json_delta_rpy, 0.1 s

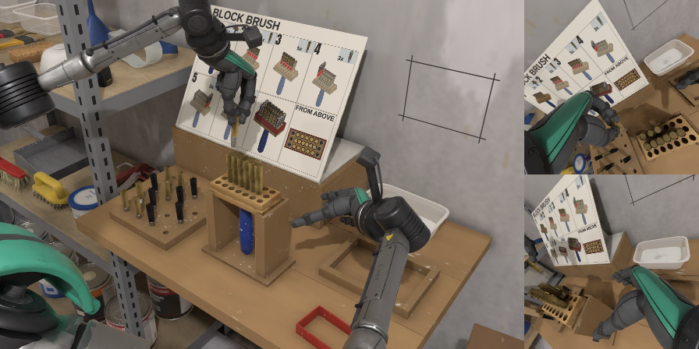R 615 -166 146, -19 86 -47, 98 13 -17, 96, tips 15 -12 123, 21 106 124, 4 106 125, -12 107 122, -28 104 102. L 629 25 267, -16 -1 -99, -99 -7 16, 5, tips 15 -36 124, 24 -55 126, 6 -57 125, -10 -43 56, -22 -41 51. Base. Camera -27 -575 692, 66 54 -53, 63 -78 -1

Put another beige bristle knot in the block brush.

{"left": {"position": {"x": 0.3, "y": -16.7, "z": -2.2}, "rotation": {"roll": -0.5, "pitch": 0.4, "yaw": 0.0}, "grip": 0.00}}
